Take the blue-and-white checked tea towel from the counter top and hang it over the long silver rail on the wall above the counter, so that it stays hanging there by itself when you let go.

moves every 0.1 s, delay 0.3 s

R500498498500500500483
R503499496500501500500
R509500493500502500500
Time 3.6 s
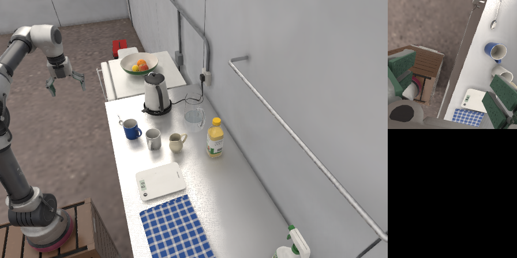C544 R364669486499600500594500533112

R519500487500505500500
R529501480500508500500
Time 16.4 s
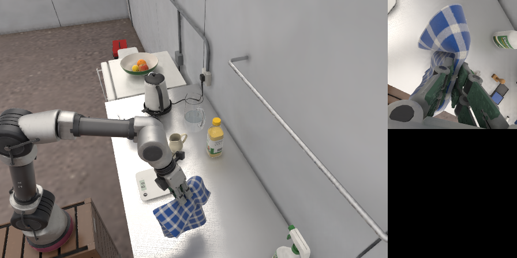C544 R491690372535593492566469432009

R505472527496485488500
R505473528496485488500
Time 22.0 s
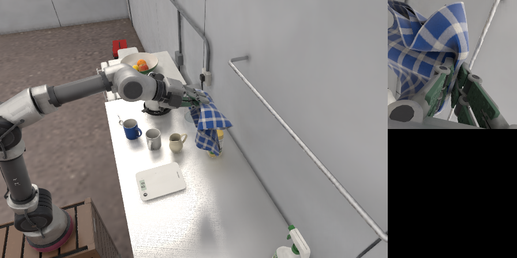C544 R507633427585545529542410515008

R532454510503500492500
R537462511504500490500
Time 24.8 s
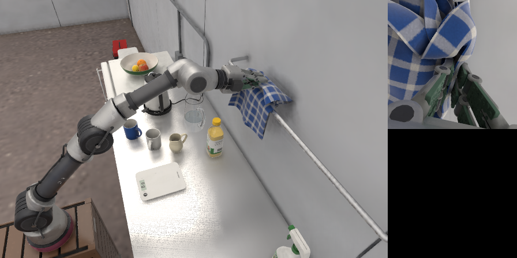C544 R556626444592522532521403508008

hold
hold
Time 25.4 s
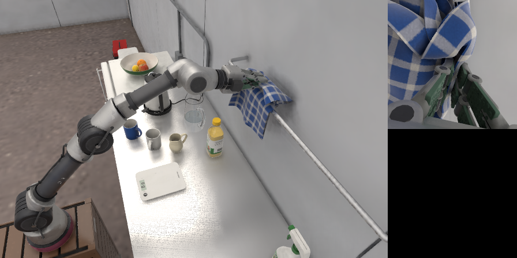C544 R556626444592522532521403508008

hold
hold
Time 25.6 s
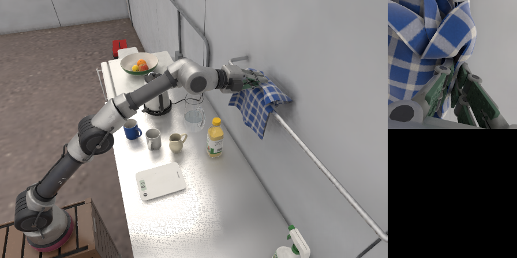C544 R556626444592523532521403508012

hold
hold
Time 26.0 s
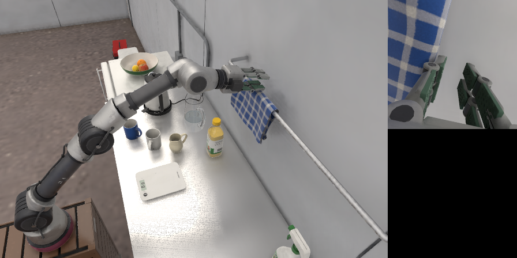C544 R556626444592523532521403508031

hold
hold
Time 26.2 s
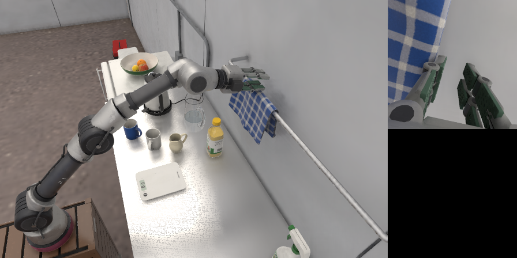C544 R556626444592523532521403508031

hold
hold
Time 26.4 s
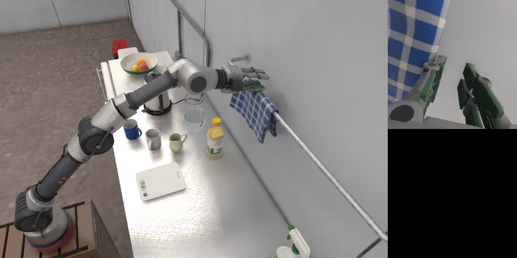C544 R556626444592523532521403508031

hold
hold
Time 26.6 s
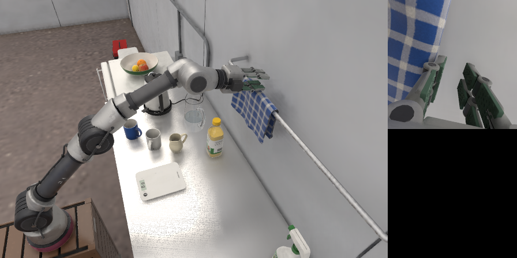C544 R556626444592523532521403508031

hold
hold
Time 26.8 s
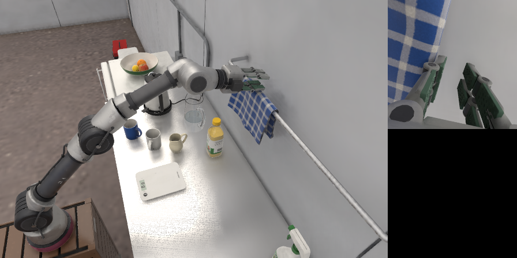C544 R556626444592523532521403508031

R494494497
R487489494
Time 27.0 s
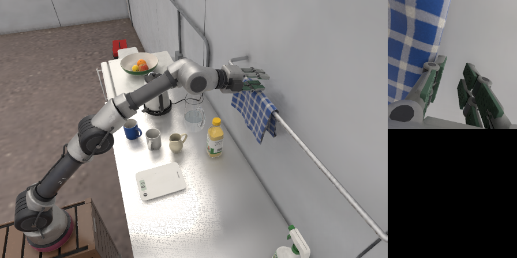C544 R556626444592523532521403508031

R478482491
R471479488
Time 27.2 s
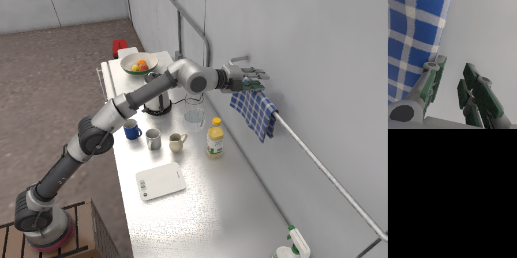C544 R556626444592523532521403508031

R464479486
R458481484
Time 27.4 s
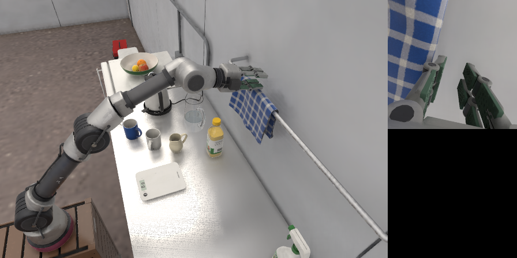C544 R553624443592522532521403508031

R453483483
R451485482
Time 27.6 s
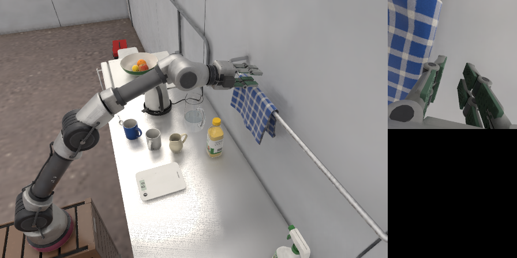C544 R547620441592522532521402507031

R453487482
R458489484
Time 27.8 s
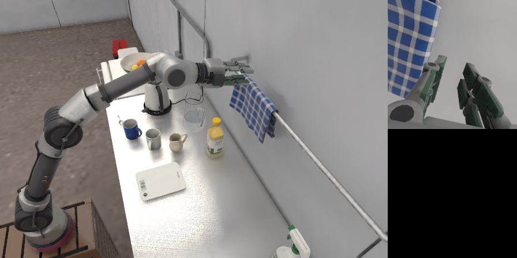C544 R538616438592522532521402507031

R469491488
R480493491
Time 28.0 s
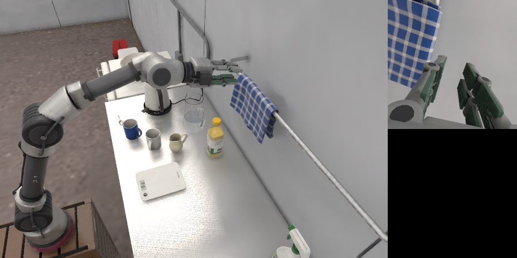C544 R528614434592522532520402507031

R491497495
R496498497
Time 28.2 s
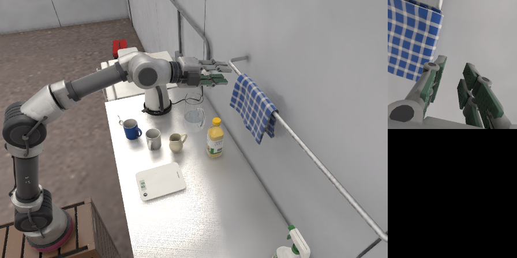C544 R520612431592522532520402507031

hold
hold
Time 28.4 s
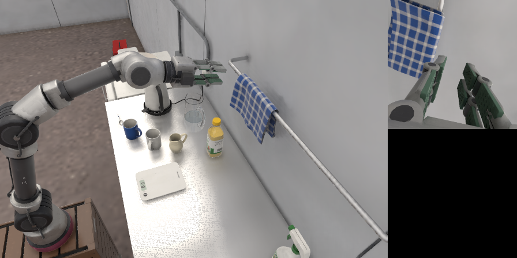C544 R516611430592522532521402507031

hold
hold
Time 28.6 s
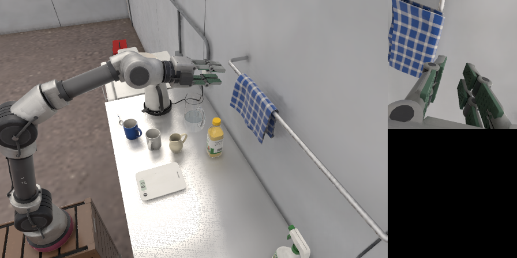C544 R516611430592522532521403508031

hold
hold
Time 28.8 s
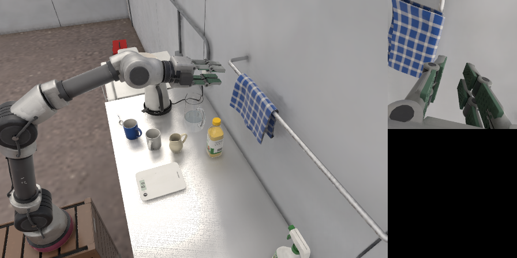C544 R516611430592522532521403508031

hold
hold
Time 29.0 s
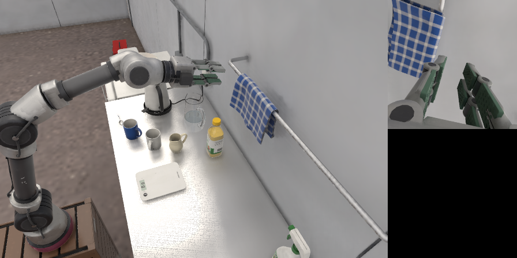C544 R516611430592523532521403508031

hold
hold
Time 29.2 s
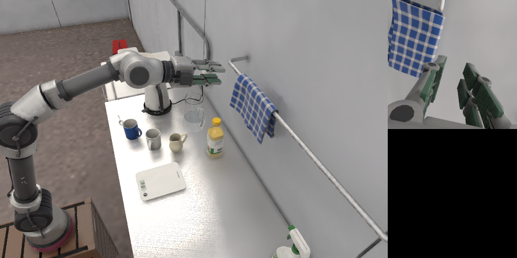C544 R516611430592523532521403508031

hold
hold
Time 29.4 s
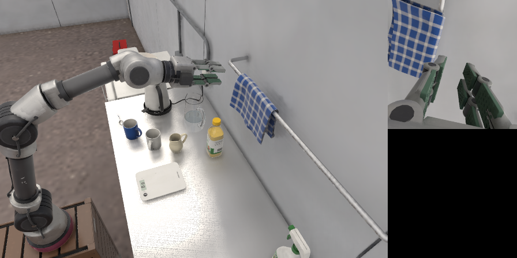C544 R516611430592523532521403508031

done
